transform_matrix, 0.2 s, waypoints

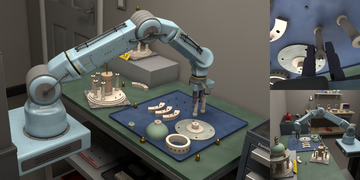R 677 -188 80, 0 0 -100, 97 -26 0, 17. Camera -429 -1001 729, 61 67 -42, 75 -66 5
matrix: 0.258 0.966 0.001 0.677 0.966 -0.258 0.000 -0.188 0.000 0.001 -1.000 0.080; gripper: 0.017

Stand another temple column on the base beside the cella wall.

matrix: 0.258 0.966 -0.005 0.676 0.966 -0.258 -0.007 -0.188 -0.008 -0.003 -1.000 0.091; gripper: 0.000
